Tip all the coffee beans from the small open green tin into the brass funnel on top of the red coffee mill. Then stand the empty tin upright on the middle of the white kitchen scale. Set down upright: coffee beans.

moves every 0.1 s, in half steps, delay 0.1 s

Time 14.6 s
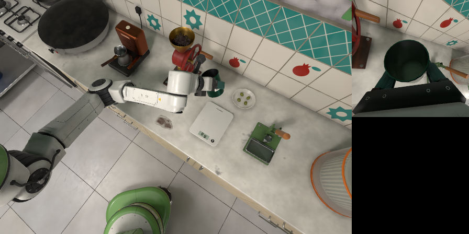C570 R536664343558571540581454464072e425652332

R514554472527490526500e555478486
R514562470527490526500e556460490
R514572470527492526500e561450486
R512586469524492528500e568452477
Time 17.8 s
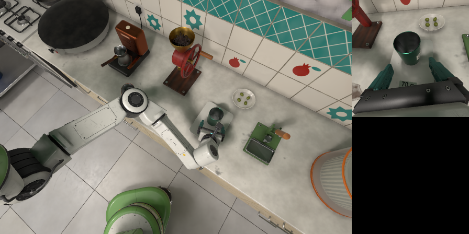C570 R537705311526567570594500466094e457638317

R487452462e519450497
R493468477e515460496
R497486490e508478497
hold
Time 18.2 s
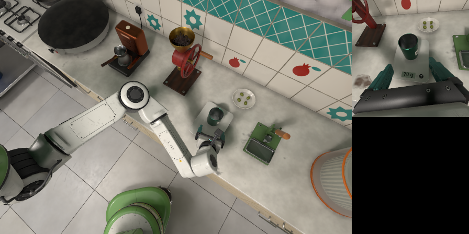C570 R535697304525567570594500466094e459630316

hold
hold
hold
hold
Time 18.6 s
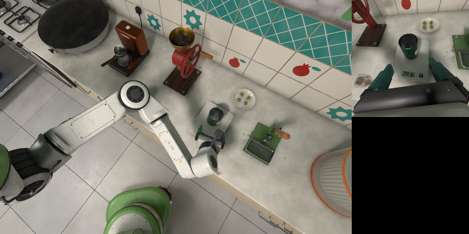C570 R535697304525567570594500466094e460630316

hold
hold
hold
hold
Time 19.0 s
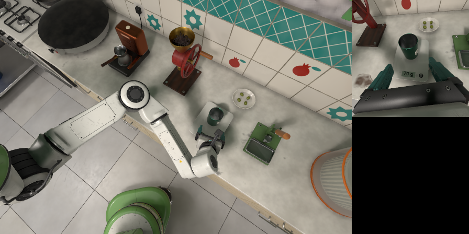C570 R535697304525567570594500467094e460630316

done
